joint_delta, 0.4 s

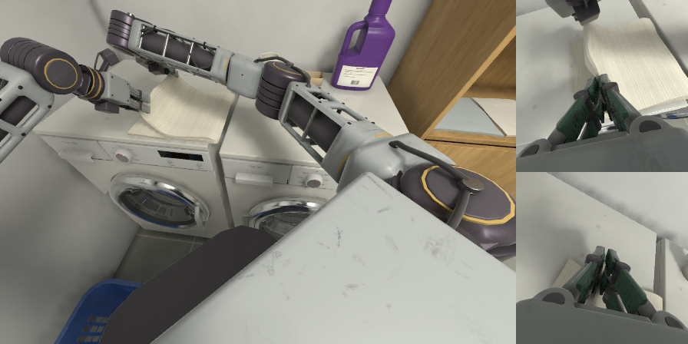R joints 84 19 -72 58 30 -88 68, 853 -245 101, 56 -49 -67, -60 -80 8, 5. L joints 78 21 -67 87 68 -65 19, 693 -91 102, 45 -53 -72, -71 -70 8, 5. Torso joints 191. Camera 89 -47 421, 50 -38 -78, -61 -79 0

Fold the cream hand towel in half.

R528584540605548417471495 L550463515531505454554499 T502
